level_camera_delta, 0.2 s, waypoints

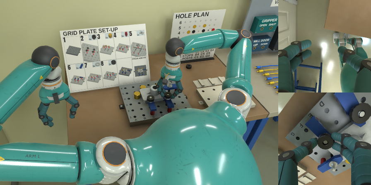R 152 691 804, 1 100 0, -91 1 41, 27, tips 0 -22 146, 12 21 147, -12 22 147. L -245 599 560, 0 100 0, 92 0 40, 54, tips 0 36 145, 12 -34 146, -12 -35 146. Base. Camera 787, 2 65 76, 100 -3 0

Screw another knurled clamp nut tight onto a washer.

R500501500500537500482t500523490i500483493m500483494 L500500500500500500501t500501500i500500500m500499500 B500500500
